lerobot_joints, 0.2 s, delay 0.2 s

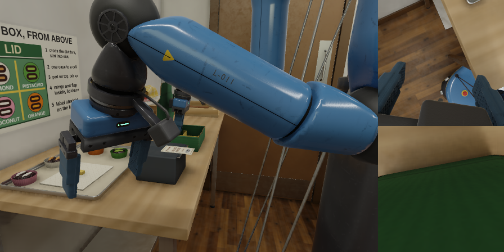R joints 48 -11 115 4 -97 -32, 300 -434 858, 13 -4 -99, -26 -97 0, 14. L joints -4 -7 123 15 -101 -41, 425 135 933, 22 -27 -94, -76 -64 0, 94. Torso joints 737. Base. Camera 324 482 1100, -7 -97 -24, -100 7 3
{"right_j1.pos": 47.9, "right_j2.pos": -11.0, "right_j3.pos": 115.2, "right_j4.pos": 4.2, "right_j5.pos": -97.5, "right_j6.pos": -32.0, "right_grip.pos": 15, "left_j1.pos": -4.2, "left_j2.pos": -6.8, "left_j3.pos": 123.0, "left_j4.pos": 14.7, "left_j5.pos": -101.2, "left_j6.pos": -40.9, "left_grip.pos": 100, "t1.pos": 736.6, "forward.pos": 0.0, "left.pos": 0.0, "turn_left.pos": 0.0}

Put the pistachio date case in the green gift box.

{"right_j1.pos": 46.5, "right_j2.pos": -10.2, "right_j3.pos": 118.6, "right_j4.pos": 2.7, "right_j5.pos": -104.4, "right_j6.pos": -30.6, "right_grip.pos": 15, "left_j1.pos": -4.2, "left_j2.pos": -6.8, "left_j3.pos": 123.0, "left_j4.pos": 14.7, "left_j5.pos": -101.2, "left_j6.pos": -40.9, "left_grip.pos": 100, "t1.pos": 736.6, "forward.pos": 0.2, "left.pos": 0.1, "turn_left.pos": 0.0}
